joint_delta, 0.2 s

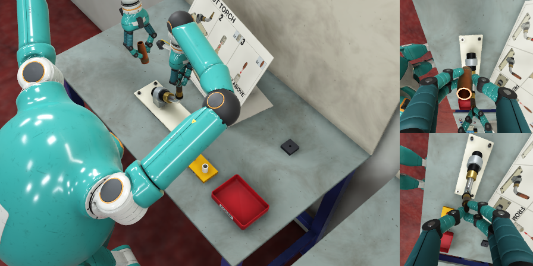R joints 137 33 -82 84 115 -90 56, 448 73 1020, -1 1 -100, 91 42 0, 0, tips 0 -8 145, 12 10 147, -12 1 144. L joints 133 96 -88 118 -57 83 50, 414 242 1029, 0 -26 -97, 100 0 0, 13, tips 0 16 145, 12 -13 146, -12 -16 146. Torso joints 400. Base. Camera -132 -826 2233, 35 47 -81, 82 -57 2

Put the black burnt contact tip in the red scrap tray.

R478492531491476475306501t500504498i500493497m500503501 L500500500500500501500487t500469482i500522490m500527487
